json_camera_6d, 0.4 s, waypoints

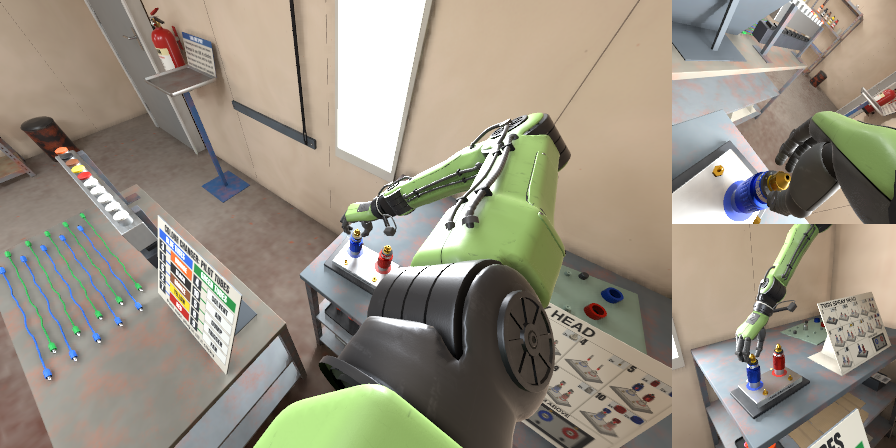R 66 24 833, 2 55 84, -93 -29 22, 31, tips 15 24 125, 24 70 126, 7 70 125, -10 40 66. Base. Head -52 50. Camera 1640, 0 -64 -77
{"arm": {"position": [0.066, 0.024, 0.833], "rotation": [-0.364, 0.785, -0.502, -0.931, -0.292, 0.218], "gripper": 0.031, "thumb": [0.015, 0.024, 0.125], "index": [0.024, 0.070, 0.126], "middle": [0.007, 0.070, 0.125], "ring": [-0.010, 0.040, 0.066]}, "base": [0.000, 0.000, 0.000], "head": [-0.909, 0.873]}

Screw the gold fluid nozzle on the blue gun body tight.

{"arm": {"position": [0.066, 0.024, 0.833], "rotation": [-0.366, 0.783, -0.503, -0.930, -0.293, 0.221], "gripper": 0.021, "thumb": [0.015, 0.030, 0.125], "index": [0.024, 0.064, 0.126], "middle": [0.007, 0.066, 0.126], "ring": [-0.010, 0.040, 0.065]}, "base": [0.000, 0.000, 0.000], "head": [-0.909, 0.873]}
